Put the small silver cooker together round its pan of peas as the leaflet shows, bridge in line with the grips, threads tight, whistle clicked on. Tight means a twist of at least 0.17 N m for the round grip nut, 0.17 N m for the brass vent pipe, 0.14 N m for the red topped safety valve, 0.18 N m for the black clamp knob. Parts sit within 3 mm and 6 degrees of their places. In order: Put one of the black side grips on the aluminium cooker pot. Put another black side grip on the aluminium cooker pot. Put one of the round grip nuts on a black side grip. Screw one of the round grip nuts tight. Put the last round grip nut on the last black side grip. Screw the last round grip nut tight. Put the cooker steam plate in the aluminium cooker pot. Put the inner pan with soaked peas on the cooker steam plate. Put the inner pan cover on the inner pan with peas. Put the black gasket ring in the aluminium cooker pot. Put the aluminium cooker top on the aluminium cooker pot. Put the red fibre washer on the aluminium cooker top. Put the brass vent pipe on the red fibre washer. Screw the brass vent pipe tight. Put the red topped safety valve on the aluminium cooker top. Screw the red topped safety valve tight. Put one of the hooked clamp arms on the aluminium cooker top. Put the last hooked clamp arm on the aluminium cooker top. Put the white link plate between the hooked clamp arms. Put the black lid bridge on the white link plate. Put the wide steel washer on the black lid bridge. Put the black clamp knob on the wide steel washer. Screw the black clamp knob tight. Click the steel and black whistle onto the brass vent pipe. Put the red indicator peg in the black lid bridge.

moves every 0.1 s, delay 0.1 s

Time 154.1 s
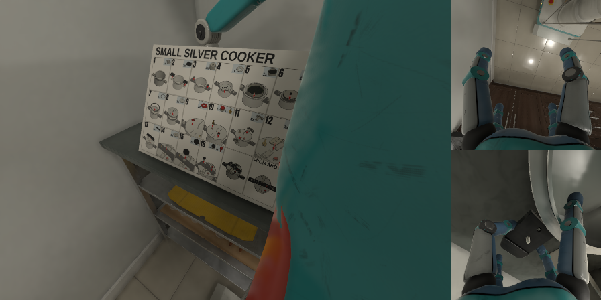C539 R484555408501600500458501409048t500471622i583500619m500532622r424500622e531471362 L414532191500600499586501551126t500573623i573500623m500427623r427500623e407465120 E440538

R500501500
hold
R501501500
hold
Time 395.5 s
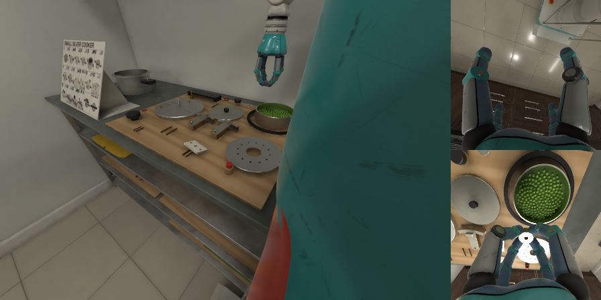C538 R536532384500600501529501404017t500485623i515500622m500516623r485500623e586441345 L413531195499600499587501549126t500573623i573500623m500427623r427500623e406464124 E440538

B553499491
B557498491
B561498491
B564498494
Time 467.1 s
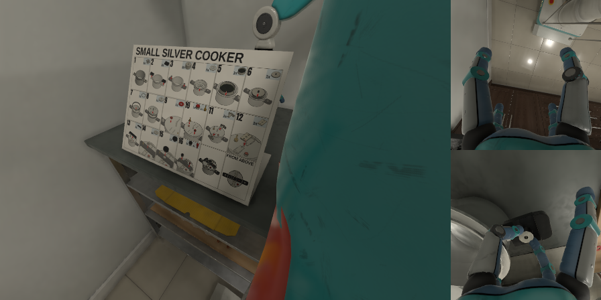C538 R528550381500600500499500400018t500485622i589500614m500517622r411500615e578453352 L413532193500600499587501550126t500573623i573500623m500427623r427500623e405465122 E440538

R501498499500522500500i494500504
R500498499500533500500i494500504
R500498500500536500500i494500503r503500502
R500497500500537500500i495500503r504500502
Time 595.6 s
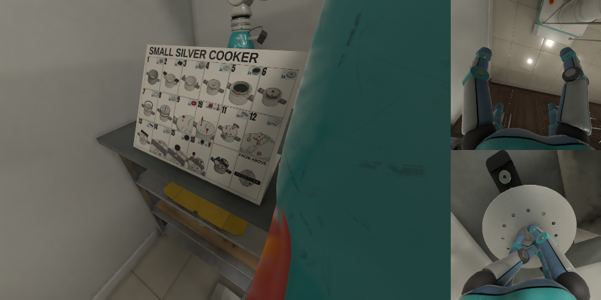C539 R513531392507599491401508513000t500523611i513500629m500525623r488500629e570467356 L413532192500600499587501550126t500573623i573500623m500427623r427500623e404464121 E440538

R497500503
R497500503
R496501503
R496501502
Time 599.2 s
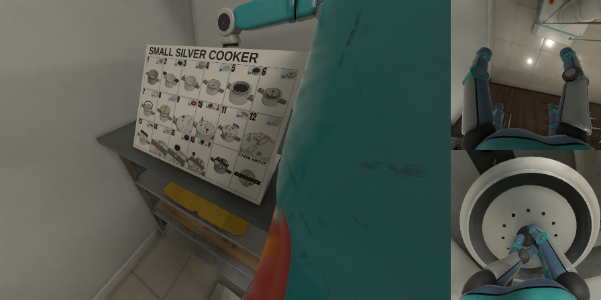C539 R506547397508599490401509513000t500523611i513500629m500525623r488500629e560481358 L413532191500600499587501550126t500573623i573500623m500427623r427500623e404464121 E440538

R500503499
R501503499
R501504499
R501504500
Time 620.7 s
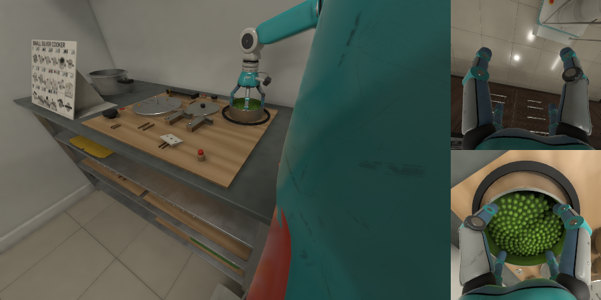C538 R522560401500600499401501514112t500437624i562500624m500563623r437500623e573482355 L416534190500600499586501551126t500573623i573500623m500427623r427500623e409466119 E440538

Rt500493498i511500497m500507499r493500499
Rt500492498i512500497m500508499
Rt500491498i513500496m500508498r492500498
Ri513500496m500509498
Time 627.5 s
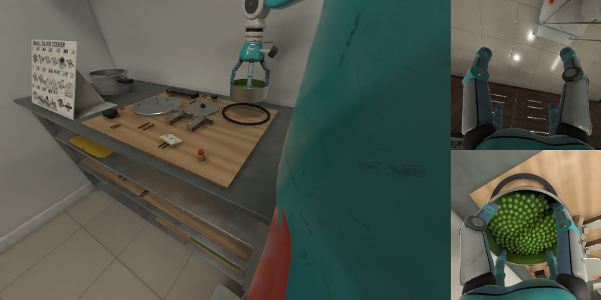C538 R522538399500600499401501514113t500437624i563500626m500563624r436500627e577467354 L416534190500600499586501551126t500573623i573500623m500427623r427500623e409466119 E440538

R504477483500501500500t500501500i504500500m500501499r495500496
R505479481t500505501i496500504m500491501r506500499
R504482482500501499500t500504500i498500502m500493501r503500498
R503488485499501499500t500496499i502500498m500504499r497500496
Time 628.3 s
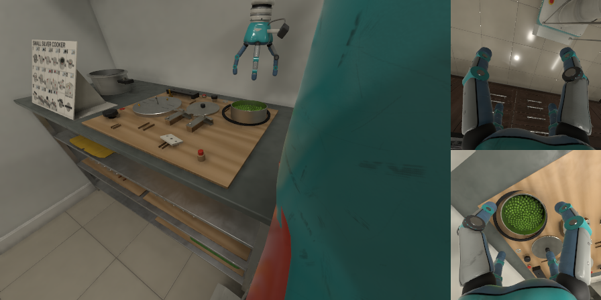C538 R524527388501600499401501517118t500435623i565500624m500565623r434500623e578445348 L416534190500600499586501551126t500573623i573500623m500427623r427500623e409466119 E440538

hold
R500505502499500500500t500507500i493500500m500495500r508500500
R499512505498500500500i490500500r510500500
R499519508497500500500i496500500m500495500r505500500
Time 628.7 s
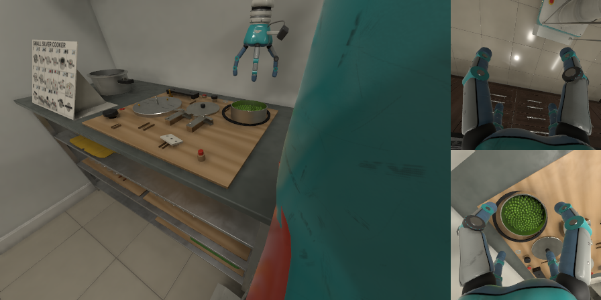C538 R524529389501600498401501517113t500438623i562500624m500563623r438500623e578447349 L416534190500600499586501551126t500573623i573500623m500427623r427500623e409466119 E440538

R499524509497499501500i496500500m500495500r504500500
R499526509497499501500m500495500
R500526509497500500500t500501500r503500500
R500528507498500500500t500503500
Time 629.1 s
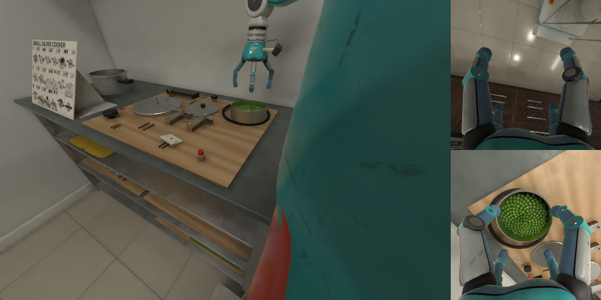C538 R524540393500600493401502516103t500441623i557500624m500558623r443500623e579463353 L416534190500600499586501551126t500573623i573500623m500427623r427500623e409466119 E440538

R499528503499499500500i495500500m500494500r505500500
R500523499t500510501i484500500m500483500r516500500
R500516498500500500500t500502500i497500500m500496500r503500500e497508501
R501508498t500499500i504500500m500504500r496500500
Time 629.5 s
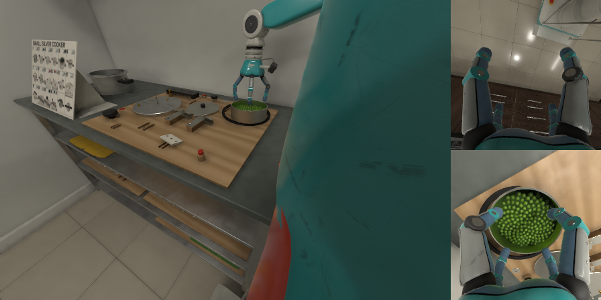C538 R523552394501600491401502515087t500448624i549500624m500548623r452500624e577474354 L416534190500600499586501551126t500573623i573500623m500427623r427500623e409466119 E440538

hold
hold
hold
R500498500
hold
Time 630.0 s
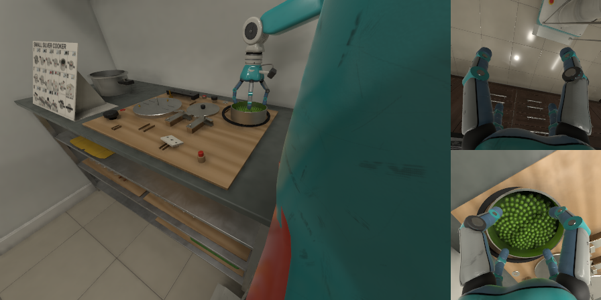C538 R524553395500600491402502517097t500445623i555500624m500555623r445500624e577475355 L413533194500600499587501549126t500573623i573500623m500427623r427500623e404465124 E440538

R500499500
R500501499
R500503499
R500504499
R499504499
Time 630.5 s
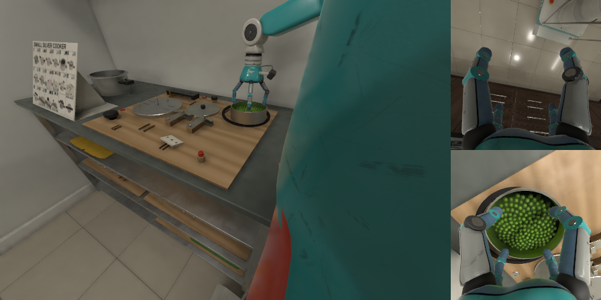C538 R524554395500600491402502517097t500445623i555500624m500555623r445500624e577476355 L413533194500600499587501549126t500573623i573500623m500427623r427500623e404465123 E440538

R499504499
R500504499
R501503499
R501502500
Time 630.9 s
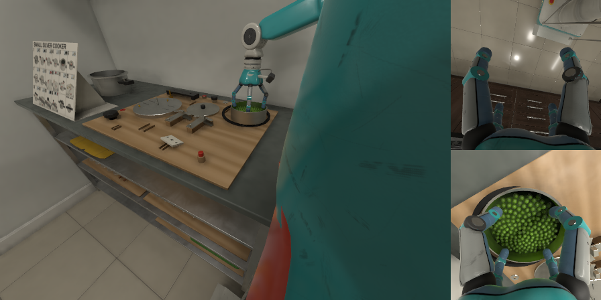C538 R524556395500600491402502517097t500445623i555500624m500555623r445500624e576477355 L413533194500600499587501549126t500573623i573500623m500427623r427500623e404465123 E440538

R501502500
R501501499
R501500499
hold
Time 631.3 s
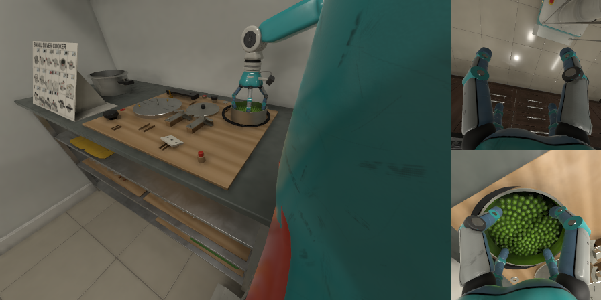C538 R524558395500600491402502517097t500445623i555500624m500555623r445500624e576478355 L413533194500600499587501549126t500573623i573500623m500427623r427500623e404465123 E440538

hold
Rt500496500i504500500m500505500r495500500
Rt500489500i511500500m500511500r489500500
Rt500490500
hold
Ri506500498
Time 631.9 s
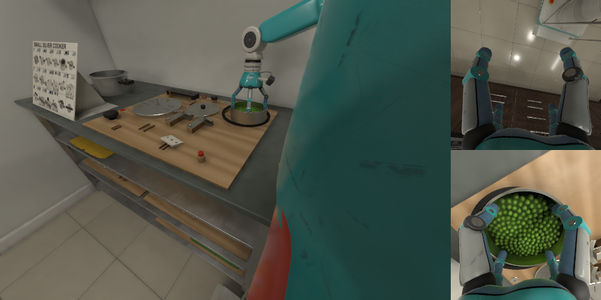C538 R524558395500600491402502517112t500437624i561500625m500563624r436500624e576478355 L413533194500600499587501549126t500573623i573500623m500427623r427500623e404465123 E440538

Rt500496499i507500498m500504499r498500499
Rt500495498i508500497m500505499
Rt500494498i509500497m500506499
Ri510500497r497500499
Rt500493498m500507498
Ri511500497m500508498r496500499
Rt500492498i512500496m500508497
Rt500491498i513500496m500509497r495500499
hold
Rt500490497i514500495m500510497
Rt500489497i515500495m500511497r494500498
Ri516500494m500511496
Rt500488496i517500494m500512496r493500498
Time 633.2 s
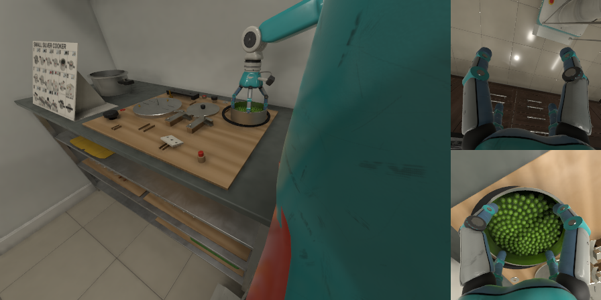C538 R524558395500600491402502517113t500437624i562500624m500563624r436500624e576478355 L413533194500600499587501549126t500573623i573500623m500427623r427500623e404465123 E440538

Rm500513496
Rt500487496i518500493m500513495r492500497
Rm500514495
Ri519500493r491500497
Ri519500493m500515495
Ri520500492r490500497
Rt500493498m500516494
Rt500497499
Rt500496498
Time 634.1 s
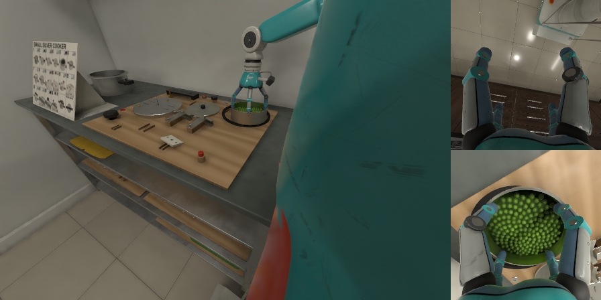C538 R524558395500600491402502517113t500437624i563500624m500563624r437500624e576478355 L413533194500600499587501549126t500573623i573500623m500427623r427500623e404465123 E440538

Rt500494498
Rt500493498r489500496
Rt500491498
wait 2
Rt500498500
Rt500497500
Rt500495500
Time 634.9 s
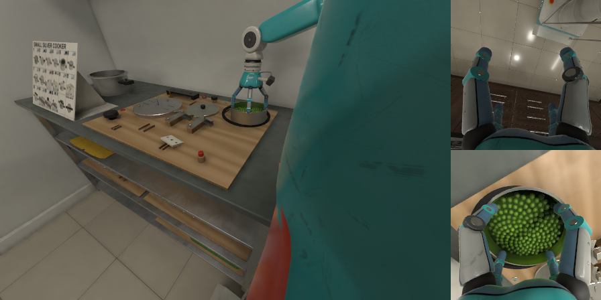C538 R524558395500600491402502517113t500437623i563500624m500563624r437500624e576478355 L413533194500600499587501549126t500573623i573500623m500427623r427500623e404465123 E440538

Rt500494499
Rt500492498
Rt500491497
hold
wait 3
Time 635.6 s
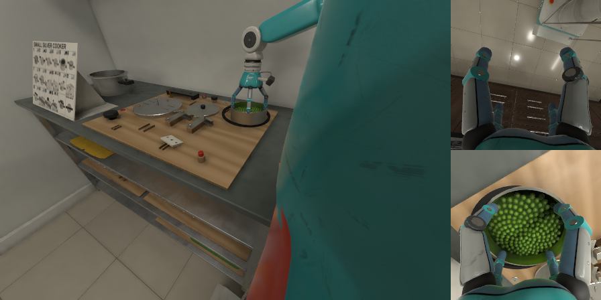C538 R524558395500600491402502517113t500437624i563500624m500563624r437500624e576478355 L413533194500600499587501549126t500573623i573500623m500427623r427500623e404465123 E440538

hold
hold
hold
hold
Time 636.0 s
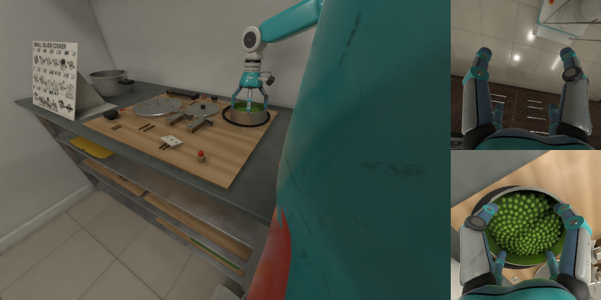C538 R524558395500600491402502517113t500437624i563500624m500563624r437500624e576478355 L413533194500600499587501549126t500573623i573500623m500427623r427500623e404465123 E440538

hold
hold
hold
hold
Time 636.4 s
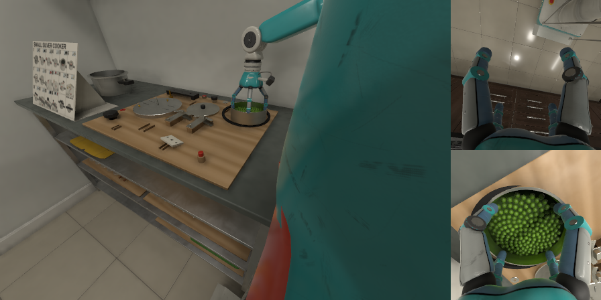C538 R524558395500600491402502517113t500437624i563500624m500563624r437500624e576478355 L413533194500600499587501549126t500573623i573500623m500427623r427500623e404465123 E440538

hold
hold
hold
R501497499501500500500
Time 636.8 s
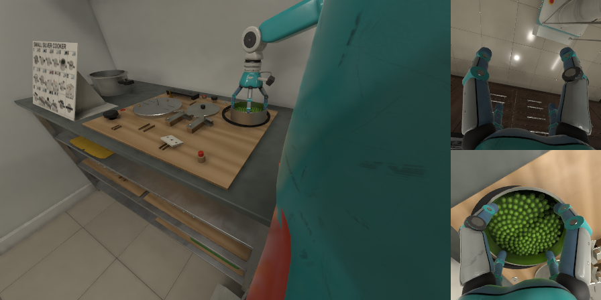C538 R524558395500600491402502517113t500437624i563500624m500563624r437500624e576478355 L413533194500600499587501549126t500573623i573500623m500427623r427500623e404465123 E440538

R501495499502500500500
R501494500502500500500
R501492500503500500500
R500492499503500500500
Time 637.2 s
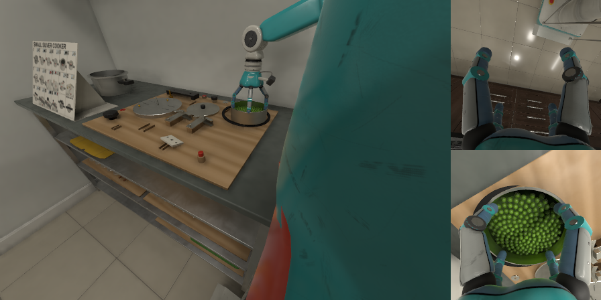C538 R524557395501600494402502517113t500437624i563500624m500563624r437500624e577477355 L413533194500600499587501549126t500573623i573500623m500427623r427500623e404465123 E440538

R500493499503500500500
R500493500503500500500
hold
R500495499501500500500
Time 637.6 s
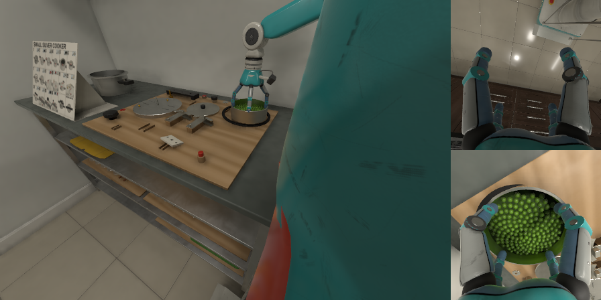C538 R524556395501600498402501518113t500437624i563500624m500563624r437500624e578474355 L413533194500600499587501549126t500573623i573500623m500427623r427500623e404465123 E440538

R501494499
hold
hold
hold
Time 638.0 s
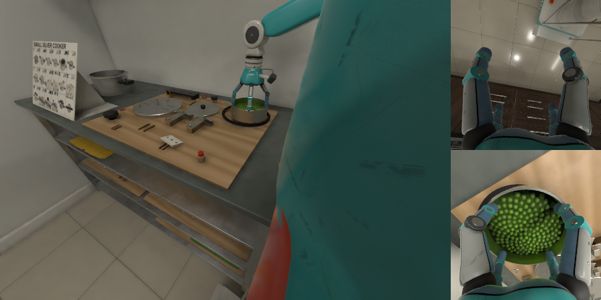C538 R524555395501600499402501518113t500437624i563500624m500563624r437500624e578473355 L413533194500600499587501549126t500573623i573500623m500427623r427500623e404465123 E440538

hold
hold
hold
hold
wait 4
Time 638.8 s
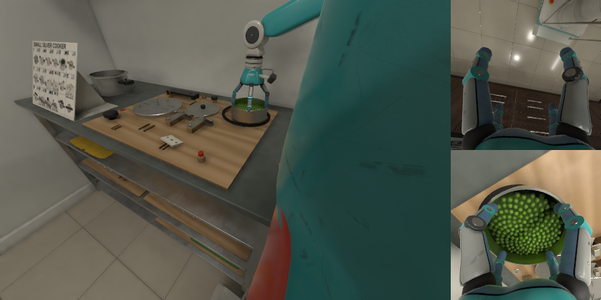C538 R524555395501600499402501518113t500437624i563500624m500563624r437500624e578473355 L413533194500600499587501549126t500573623i573500623m500427623r427500623e404465123 E440538

hold
hold
hold
hold
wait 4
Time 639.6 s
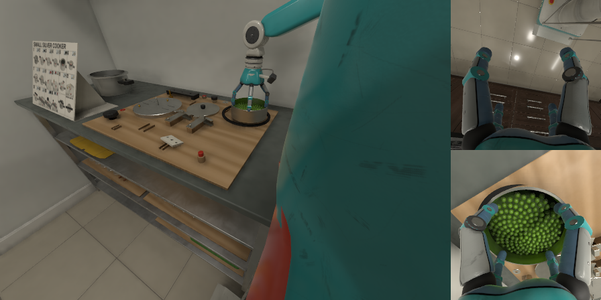C538 R524555395501600499402501518113t500437624i563500624m500563624r437500624e578473355 L413533194500600499587501549126t500573623i573500623m500427623r427500623e404465123 E440538

hold
hold
hold
hold
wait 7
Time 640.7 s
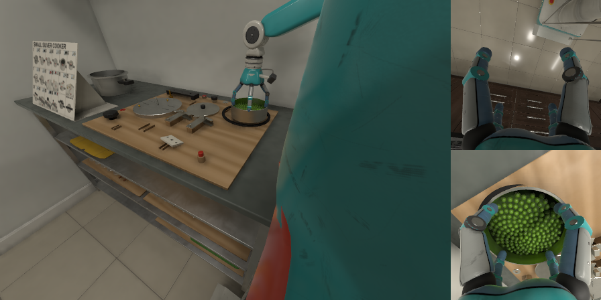C538 R524555395501600499402501518113t500437624i563500624m500563624r437500624e578473355 L413533194500600499587501549126t500573623i573500623m500427623r427500623e404465123 E440538

hold
hold
hold
hold
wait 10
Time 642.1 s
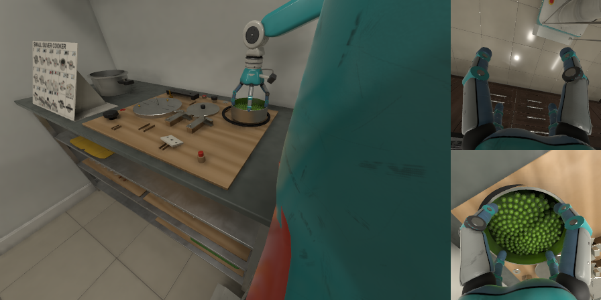C538 R524555395501600499402501518113t500437624i563500624m500563624r437500624e578473355 L413533194500600499587501549126t500573623i573500623m500427623r427500623e404465123 E440538

hold
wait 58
R500493500
R501489500
R501484500
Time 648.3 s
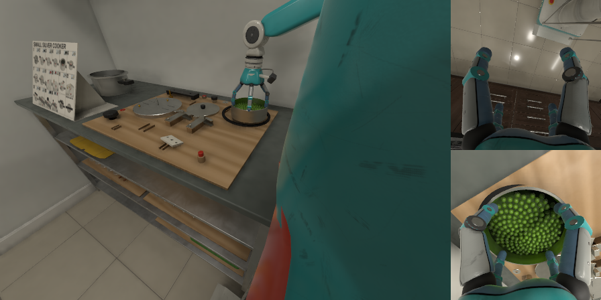C538 R524554395501600499402501518113t500437624i563500624m500563624r437500624e578473355 L413533194500600499587501549126t500573623i573500623m500427623r427500623e404465123 E440538

R501482499
R500480499
R500480498
R500479497
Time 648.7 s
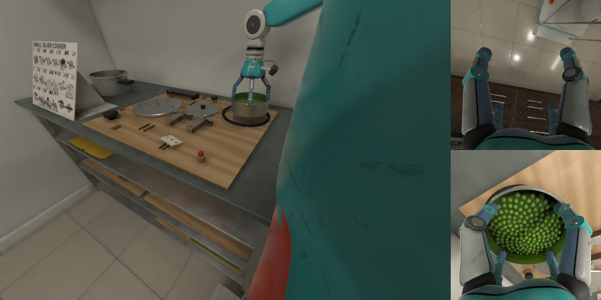C538 R524548395501600499402501518113t500437624i563500624m500563624r437500624e579468354 L413533194500600499587501549126t500573623i573500623m500427623r427500623e404465123 E440538

R500479497
R500480496
R501481496501501500500
R501480494
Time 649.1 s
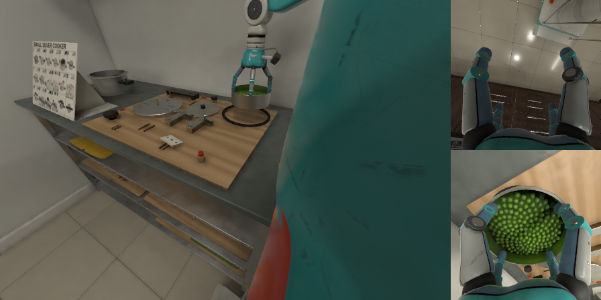C538 R524540394501600499402501518113t500437624i563500624m500563624r437500624e579461353 L413533194500600499587501549126t500573623i573500623m500427623r427500623e404465123 E440538

R500480494
R499481494
R499481494500501501500
R501484495
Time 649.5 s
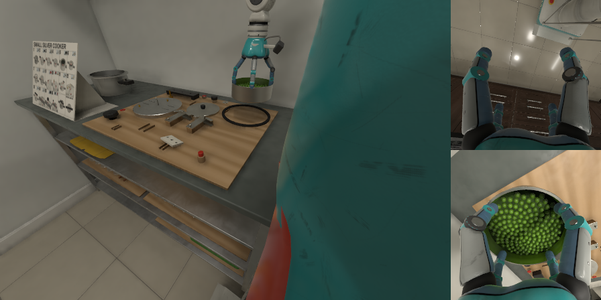C538 R524533391501600499402501518113t500437624i563500624m500563624r437500624e579453352 L413533194500600499587501549126t500573623i573500623m500427623r427500623e404465123 E440538

R502489496
R501493498
hold
hold
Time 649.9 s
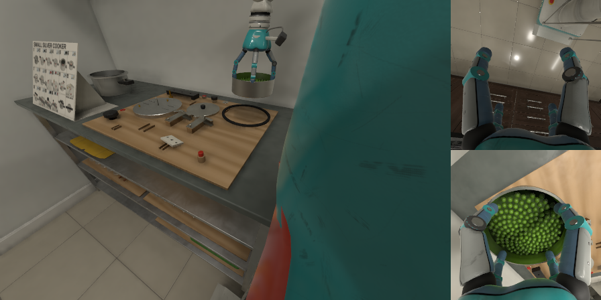C538 R524529390500600500402500519113t500437624i563500624m500563624r437500624e578447350 L413533194500600499587501549126t500573623i573500623m500427623r427500623e404465124 E440538

hold
B501500500
B505500500
B510500500
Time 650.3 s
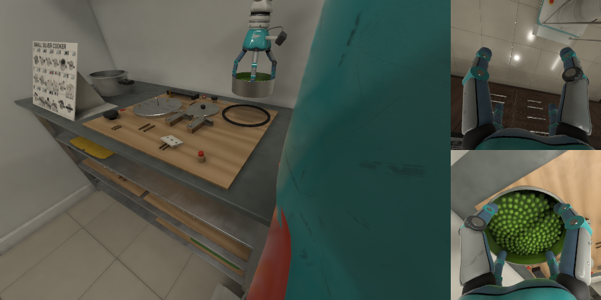C538 R524529390500600500402500519113t500437624i563500624m500563624r437500624e578447350 L413533194499600499587501549126t500573623i573500623m500427623r427500623e404465123 E440538

B516500500
B522500500
B527500502
B532500503
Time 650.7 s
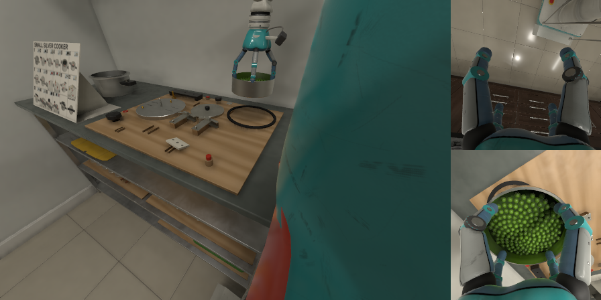C539 R520528390500600500402500518113t500437624i563500624m500563624r437500624e576446350 L412532192499600499586501551126t500573623i573500623m500427623r427500623e406464121 E440538

B537500504
B542500504
B547500505
B551501505
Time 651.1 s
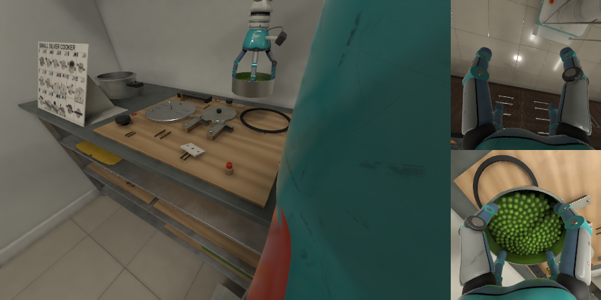C538 R521528390500600500402500518113t500437624i563500624m500563624r437500624e578446350 L412533193499600499586501550126t500573623i573500623m500427623r427500623e407464121 E440538

B555501506
B559501505
B562501505
B565502504
